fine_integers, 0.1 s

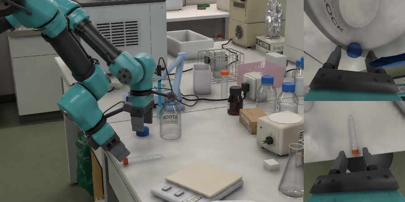R 627 -146 844, 58 7 -81, 13 -99 0, 44. L 728 66 839, 0 0 -100, -53 -85 0, 66. Camera 494 -1368 1389, 17 93 -31, 98 -19 -3
62666,-14551,84415,-29500,-1889,-9548,4378,72784,6574,83852,30210,-8578,44,6600

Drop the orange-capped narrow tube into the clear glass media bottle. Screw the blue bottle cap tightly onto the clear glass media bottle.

64038,-14453,82780,-29489,-1885,-9565,4378,72775,6610,81970,30213,-8571,72,6600
